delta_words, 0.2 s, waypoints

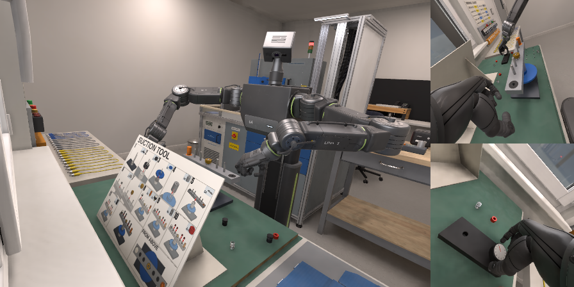R -317 423 936, 0 100 0, -78 0 -63, 27, tips 13 12 105, 13 66 106, 6 37 62, -8 34 56, -18 33 50. L 135 291 677, 6 96 26, 97 0 -23, 17, tips 14 -19 90, 14 -60 92, 5 -37 62, -8 -34 55, -18 -33 50. Base. Camera 1273, 2 27 96, 100 -8 0

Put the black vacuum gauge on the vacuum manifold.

R away 2 close 24t500507500i500489500m500500499r500500499l501499501 L right 0 close 1t499500500m500500500r500500500l500500500 B500500500
